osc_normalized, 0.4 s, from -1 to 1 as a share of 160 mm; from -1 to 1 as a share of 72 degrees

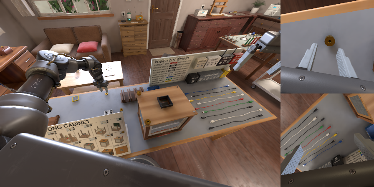R 520 -360 1232, 0 0 -100, 0 100 0, 110. L 607 449 822, 0 0 -100, 4 -100 0, 42. Base. Head 12 50. Camera 125 16 1453, 63 13 -77, 21 -98 0

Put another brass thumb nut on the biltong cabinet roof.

[0.000, 0.000, 0.000, 0.000, 0.000, 0.000, -1.00, 0.021, -0.013, -0.097, 0.000, 0.001, 0.011, 0.24, 0.000, 0.000, 0.000, 0.000, 0.000]
